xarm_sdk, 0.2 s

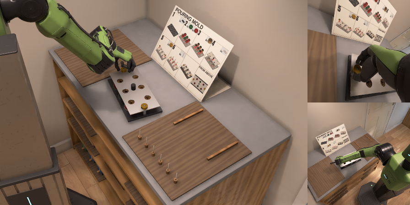R 349 -513 68, 1 2 -100, -34 -94 -2, 37, tips 14 19 124, 24 72 125, 6 71 125, -10 41 62. Base. Camera -946 -198 1120, 68 -25 -69, -33 -94 1
arm.set_servo_cartesian([349.4, -513.0, 67.9, -179.1, 0.0, -19.8])
arm.set_gripper_position(329)
arm.move_thumb(13.9, 19.3, 124.0)
arm.move_index(23.8, 71.6, 125.3)
arm.move_middle(5.6, 71.4, 125.0)
arm.move_ring(-10.4, 40.7, 61.9)
base.move(0.0, 0.0, 0.0)

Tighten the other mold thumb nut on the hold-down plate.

arm.set_servo_cartesian([350.6, -512.4, 67.4, -179.9, 0.0, 3.9])
arm.set_gripper_position(333)
arm.move_thumb(15.0, 19.8, 124.0)
arm.move_index(23.8, 72.3, 125.4)
arm.move_middle(5.6, 72.1, 125.1)
arm.move_ring(-10.4, 40.1, 64.7)
